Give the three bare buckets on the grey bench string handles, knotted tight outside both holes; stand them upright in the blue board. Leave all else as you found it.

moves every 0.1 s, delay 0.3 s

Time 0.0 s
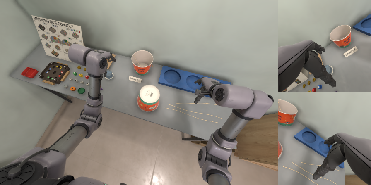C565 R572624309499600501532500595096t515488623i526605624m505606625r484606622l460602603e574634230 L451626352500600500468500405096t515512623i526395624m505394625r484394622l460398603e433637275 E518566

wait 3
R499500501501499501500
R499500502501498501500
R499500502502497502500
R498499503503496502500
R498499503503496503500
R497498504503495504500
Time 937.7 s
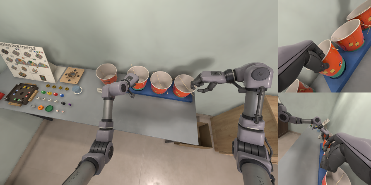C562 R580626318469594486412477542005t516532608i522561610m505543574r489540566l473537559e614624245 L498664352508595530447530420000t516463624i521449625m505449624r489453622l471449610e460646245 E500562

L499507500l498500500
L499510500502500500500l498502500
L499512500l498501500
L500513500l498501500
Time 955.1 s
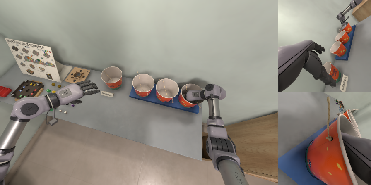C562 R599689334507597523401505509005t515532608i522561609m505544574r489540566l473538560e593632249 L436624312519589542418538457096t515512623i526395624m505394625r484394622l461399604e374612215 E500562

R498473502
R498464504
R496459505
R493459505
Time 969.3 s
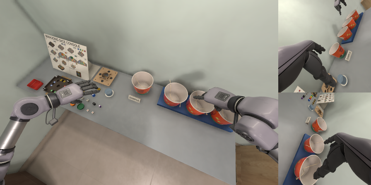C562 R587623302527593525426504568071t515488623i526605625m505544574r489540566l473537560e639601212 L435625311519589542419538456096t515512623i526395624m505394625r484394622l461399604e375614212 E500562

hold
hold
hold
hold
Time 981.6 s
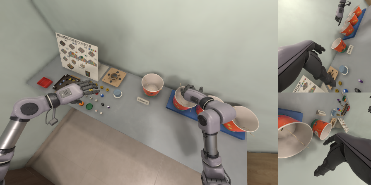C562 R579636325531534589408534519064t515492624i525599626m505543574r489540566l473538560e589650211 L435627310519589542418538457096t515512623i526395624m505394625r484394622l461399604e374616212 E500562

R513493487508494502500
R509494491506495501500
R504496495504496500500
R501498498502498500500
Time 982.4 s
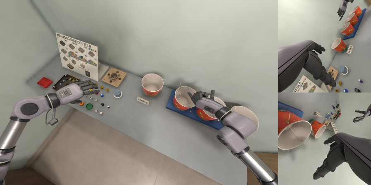C562 R587630316515518597404527510071t515487623i526603625m505543574r489540566l473538560e631615192 L435627310519589542418538457096t515512623i526395624m505394625r484394622l461399604e374616212 E500562

hold
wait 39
B494501500
B482505500
B468509500
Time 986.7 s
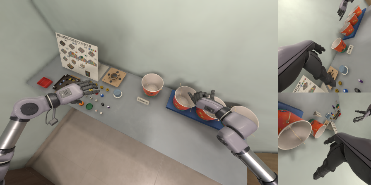C562 R587630317516518597404527510071t515487623i526603625m505543574r489540566l473538560e631615192 L435627310519589542418538457096t515512623i526395624m505394625r484394622l461399604e374616212 E500562

B457512500
B448515500
B443517499
B440517499
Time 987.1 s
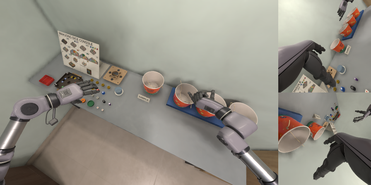C562 R583630315515518597404527510071t515487623i526603625m505543574r489540566l473538560e628616193 L431627308519589542418538457096t515512623i526395624m505394625r484394622l461399604e371616213 E500562

B440517500
B444516500
B453513500
B464510500
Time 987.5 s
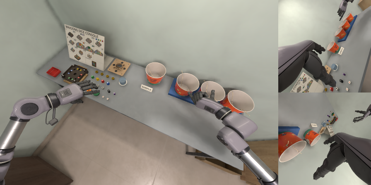C562 R585628308516518597404527511071t515487623i526603625m505543574r489540566l473538560e629613184 L433625302520589542418538457096t515512623i526395624m505394625r484394622l461399604e372614205 E500562

B477507500
B490503500
hold
hold
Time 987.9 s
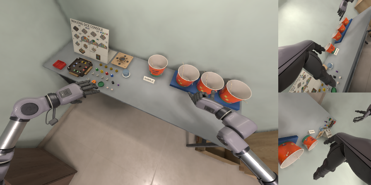C562 R586629316517519597404527511071t515487623i526603625m505543574r489540566l473538560e629614193 L434626311520589542418538458096t515512623i526395624m505394625r484394622l461399604e372615216 E500562

hold
hold
hold
hold
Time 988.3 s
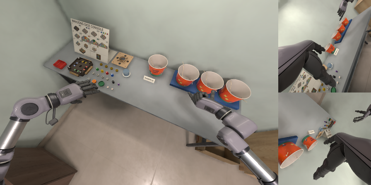C562 R582627319515518597404527510071t515487623i526603625m505543574r489540566l473538560e626613195 L430624312519589542419538456096t515512623i526395624m505394625r484394622l461399604e369613214 E500562

hold
hold
hold
hold
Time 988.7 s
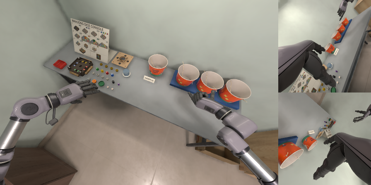C562 R582627319515518597404527510071t515487623i526603625m505543574r489540566l473538560e626613195 L430624312519589542419538456096t515512623i526395624m505394625r484394622l461399604e369613214 E500562

hold
hold
hold
hold
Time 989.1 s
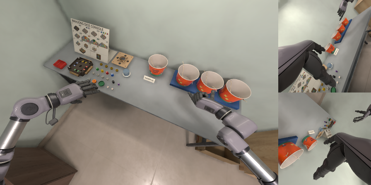C562 R582627319515518597404527510071t515487623i526603625m505543574r489540566l473538560e626612195 L430624312519589542419538456096t515512623i526395624m505394625r484394622l461399604e369613214 E500562

done
